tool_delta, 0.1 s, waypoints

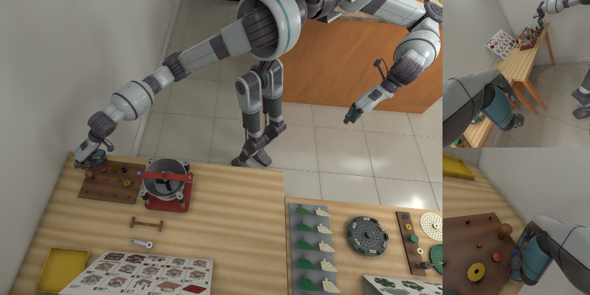R -547 1096 530, -1 100 -1, -91 -2 -41, 16, tips 24 33 133, 25 84 135, 8 54 93. L 587 887 668, -3 100 1, 78 2 62, 23, tips 21 -28 153, 22 -88 154, 9 -54 93. Base. Camera 1113, 3 87 50, 100 -3 0

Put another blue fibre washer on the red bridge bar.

R500500502500500500499t500499500i501499501m500500499 L500500500500500500501t500499500i500500500m500500499 B500500500
